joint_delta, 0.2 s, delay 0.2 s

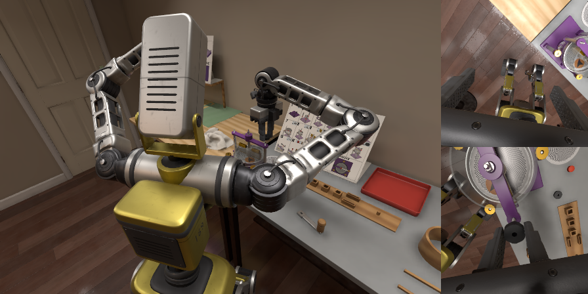R joints 105 46 -76 112 -69 109 -162, 367 -172 290, 0 0 -100, 80 -59 0, 28. L joints 132 33 -88 86 -54 115 -118, 376 150 437, 0 0 -100, 0 -100 0, 110. Torso joints 362. Base. Camera -339 -269 704, 78 31 -54, 31 -95 -10

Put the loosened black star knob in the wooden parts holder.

R563596429522517482777472 L499500500501500499500500 B500500500
